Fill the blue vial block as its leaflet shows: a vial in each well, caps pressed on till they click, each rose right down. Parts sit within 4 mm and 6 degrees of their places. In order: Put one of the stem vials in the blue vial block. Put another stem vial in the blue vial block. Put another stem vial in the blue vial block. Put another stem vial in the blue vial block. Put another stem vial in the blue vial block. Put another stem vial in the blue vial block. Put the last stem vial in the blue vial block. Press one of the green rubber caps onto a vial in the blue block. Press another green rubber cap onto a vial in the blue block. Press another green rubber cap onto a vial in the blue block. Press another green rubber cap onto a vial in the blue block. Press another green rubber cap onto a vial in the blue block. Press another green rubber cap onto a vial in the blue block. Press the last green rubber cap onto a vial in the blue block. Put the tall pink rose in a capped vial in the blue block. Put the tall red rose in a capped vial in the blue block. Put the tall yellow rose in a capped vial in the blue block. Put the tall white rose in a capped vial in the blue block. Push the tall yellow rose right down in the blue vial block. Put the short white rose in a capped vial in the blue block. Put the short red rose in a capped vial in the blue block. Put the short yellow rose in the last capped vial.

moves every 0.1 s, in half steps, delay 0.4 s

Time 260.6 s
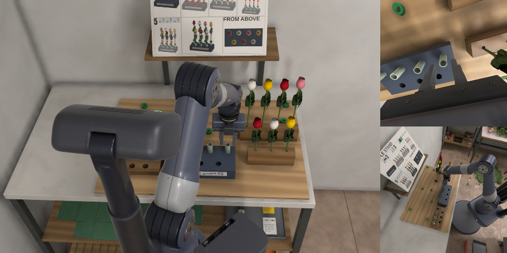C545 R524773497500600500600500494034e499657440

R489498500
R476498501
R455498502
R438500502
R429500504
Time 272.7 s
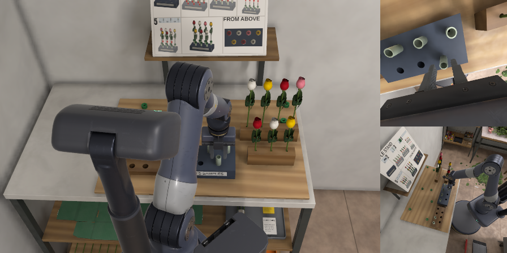C545 R514775483500600500600500494034e495652434

hold
hold
R489500503
R474500505
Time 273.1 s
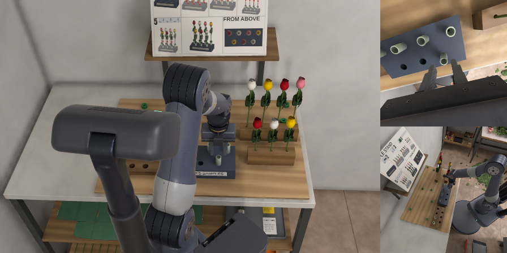C545 R514772483500600500600500494034e494650431

R456500509
R440500513
R429500519
R426498521
R425498520
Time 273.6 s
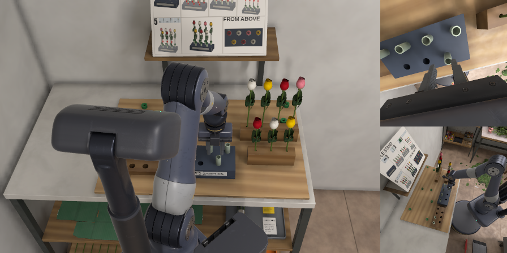C545 R511772484500600500600500494034e493650431

R423500518
R425500520
R425500520
R423500518
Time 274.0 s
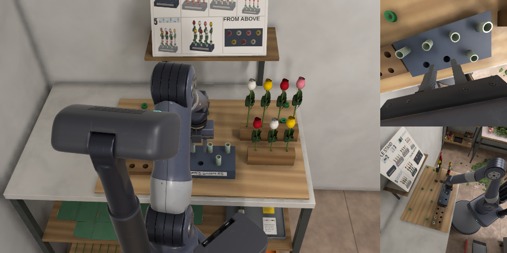C545 R495772488501600500600499494034e486650432

R425502520
R428502520
R426500519
R422500517
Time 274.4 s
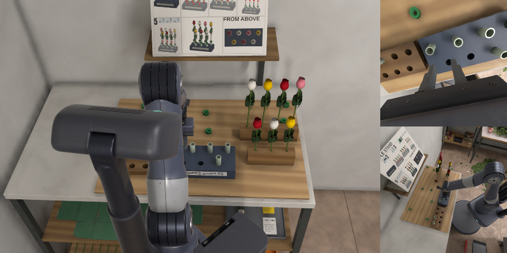C545 R478772492501600500600499494034e479650435

R423502518
R425500520
R425498517
R426498519
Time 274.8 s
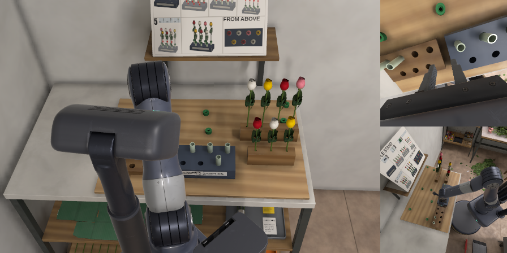C545 R461772496501600500600499494034e472652438

R429500519
R435506516
R445518512
R464538509
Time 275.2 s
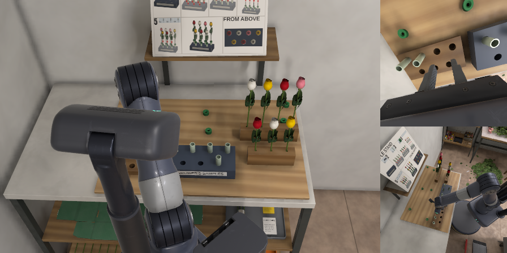C545 R444772499501600500600499494034e464655441

R487550504
R497546500
R499530499
R501514499
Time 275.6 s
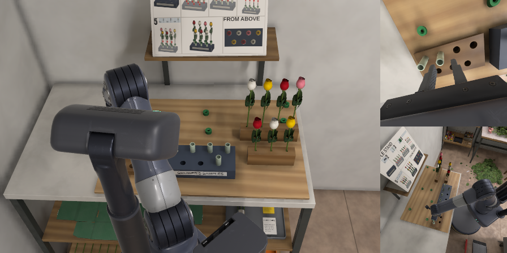C545 R431775503501600500600499494034e456660444

hold
R501498499
hold
R500498500500500500494
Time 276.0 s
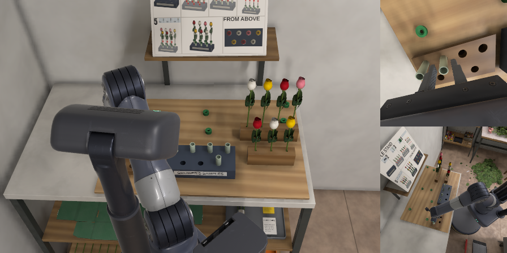C545 R430784503500600500600500494034e453665449

hold
R501500499500500500494
R501500499501500501494
R501498499501500501494
R501498499500500500494
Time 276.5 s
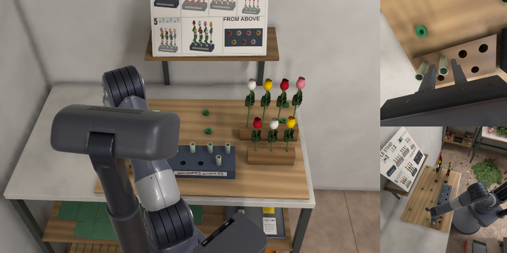C545 R430784503500600500600500494031e453665449

R501498499500500500494
R501498499500500500500
R501498499500500500494
hold
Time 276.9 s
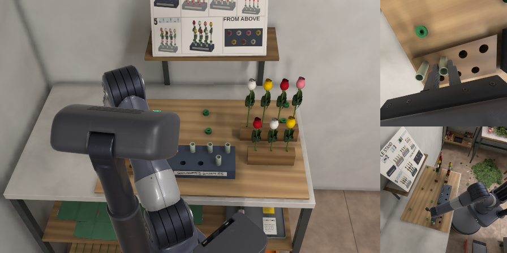C545 R430784503500600500600500494019e453665449

hold
R501488499
R500472500
R499450499
R497432497
R500420497
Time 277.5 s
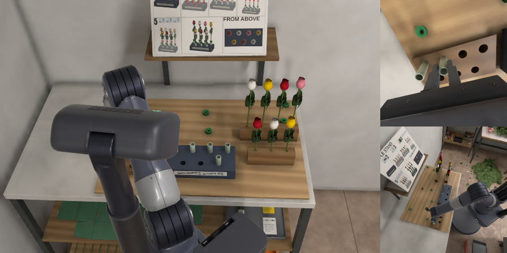C545 R430784503500600500600500494019e453665449

R503420497
R511428497
R524442493
R545464487
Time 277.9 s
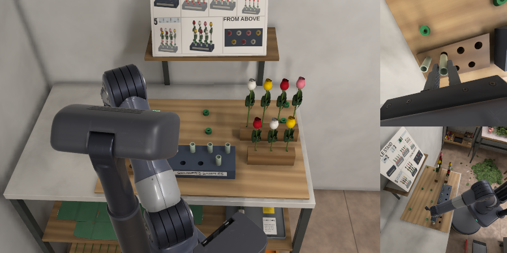C545 R429774503500600500600500494019e455660444

R565484481
R575494477
R578498474
R578500474
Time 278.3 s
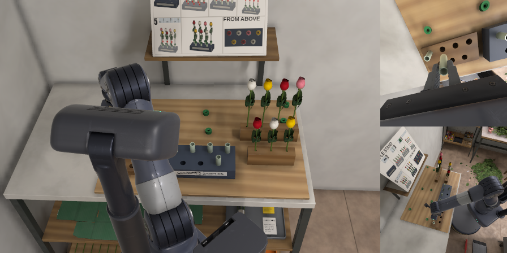C545 R432759502500600500600500494019e459654437

R577500476
R575500474
R578500474
R578500477
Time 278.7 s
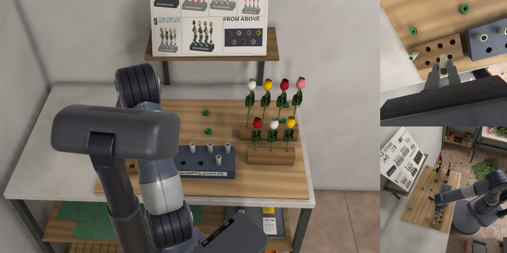C545 R447757498500600500600500494019e467650432

R578502477
R578500477
R575498477
R577498476
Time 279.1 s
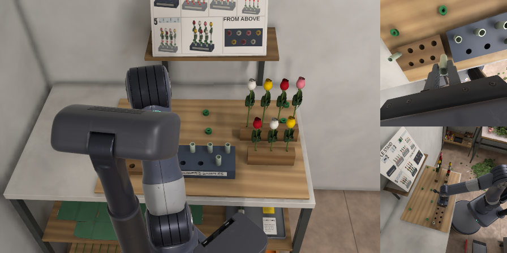C545 R464757493499600500600501494019e474647427

R574502473
R567510477
R557520481
R538540488
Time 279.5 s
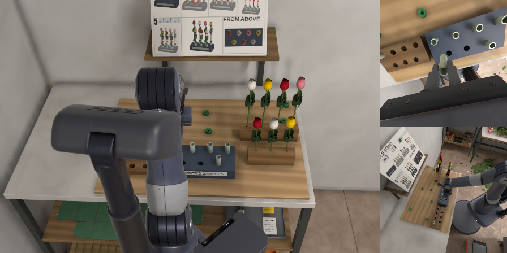C545 R481757489499600500600501494019e480645423

R519556493
R504548499
R500530500
R499514499
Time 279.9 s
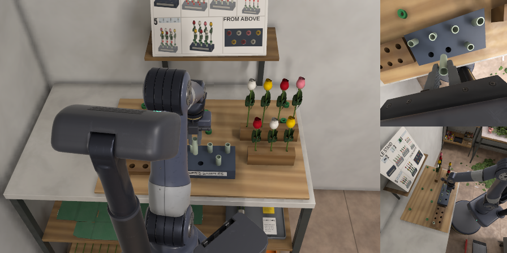C545 R496759484499600500600501494019e484645422

hold
hold
hold
R501502501
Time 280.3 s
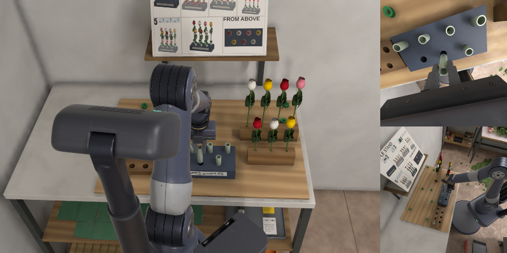C545 R498769483500600500600500494019e486648428

R501506504
R500508503
R500506500
R501506499
R500508500
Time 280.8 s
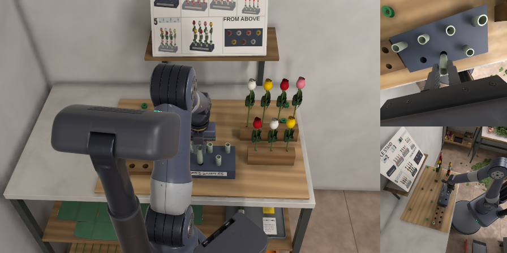C545 R498770483500600500600500494019e487648429

R499510499
R499512499
R500518500
R500522500
